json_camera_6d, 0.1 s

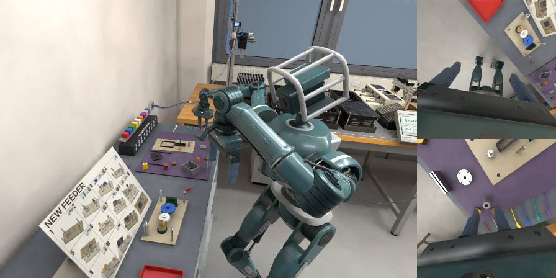R -34 -72 1615, -5 87 48, -90 -25 36, 33. L 38 84 770, -5 87 48, -41 -46 79, 110. Base. Camera 824, 5 -87 -48
{"right": {"position": [-0.034, -0.072, 1.615], "rotation": [-0.435, 0.416, -0.799, -0.899, -0.252, 0.359], "gripper": 0.033}, "left": {"position": [0.038, 0.084, 0.770], "rotation": [-0.909, 0.158, -0.386, -0.414, -0.459, 0.786], "gripper": 0.110}, "base": [0.000, 0.000, 0.000]}

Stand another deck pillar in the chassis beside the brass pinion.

{"right": {"position": [-0.032, -0.063, 1.625], "rotation": [-0.441, 0.417, -0.795, -0.896, -0.257, 0.362], "gripper": 0.033}, "left": {"position": [0.038, 0.084, 0.770], "rotation": [-0.909, 0.159, -0.386, -0.414, -0.459, 0.786], "gripper": 0.110}, "base": [0.000, 0.000, -0.001]}
